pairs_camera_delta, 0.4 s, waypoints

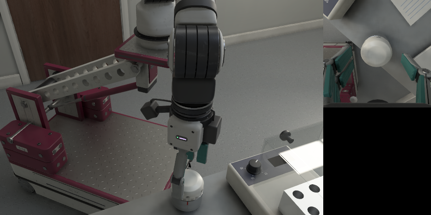R 48 120 580, 0 80 60, -39 55 -74, 86. Camera 521, -1 -81 -59

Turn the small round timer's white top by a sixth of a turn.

position x=+0 y=+19 z=+13 rotation rx=-0.2 ry=+0.0 rz=-0.1
